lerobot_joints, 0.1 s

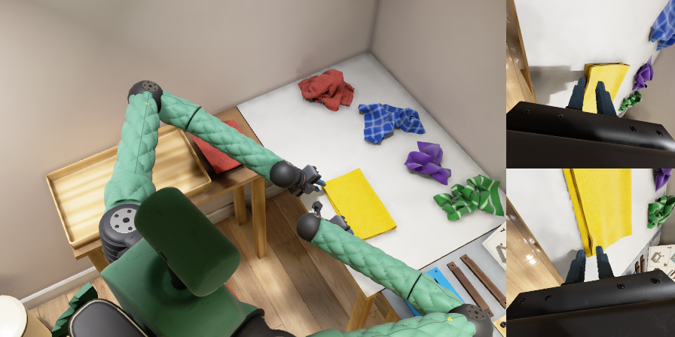R joints 69 33 -98 126 27 -105 26, 636 -70 45, 61 -28 -74, 67 -31 67, 20. L joints 80 49 -106 122 -151 52 -19, 726 115 47, 61 -28 -74, 67 -31 67, 20. Torso joints 687. Base. Camera -148 -445 1620, 40 41 -82, 67 -74 -4
{"right_j1.pos": 69.0, "right_j2.pos": 33.5, "right_j3.pos": -97.8, "right_j4.pos": 126.0, "right_j5.pos": 26.6, "right_j6.pos": -105.5, "right_j7.pos": 25.9, "right_grip.pos": 18, "left_j1.pos": 80.1, "left_j2.pos": 48.9, "left_j3.pos": -106.4, "left_j4.pos": 121.6, "left_j5.pos": -150.6, "left_j6.pos": 52.3, "left_j7.pos": -18.7, "left_grip.pos": 18, "t1.pos": 686.7, "forward.pos": 0.0, "left.pos": 0.0, "turn_left.pos": 0.0}

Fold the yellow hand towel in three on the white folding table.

{"right_j1.pos": 69.5, "right_j2.pos": 32.9, "right_j3.pos": -97.6, "right_j4.pos": 127.4, "right_j5.pos": 27.6, "right_j6.pos": -107.3, "right_j7.pos": 26.7, "right_grip.pos": 18, "left_j1.pos": 80.7, "left_j2.pos": 50.1, "left_j3.pos": -106.3, "left_j4.pos": 123.5, "left_j5.pos": -150.1, "left_j6.pos": 53.1, "left_j7.pos": -18.9, "left_grip.pos": 18, "t1.pos": 684.7, "forward.pos": 0.0, "left.pos": 0.0, "turn_left.pos": 0.0}
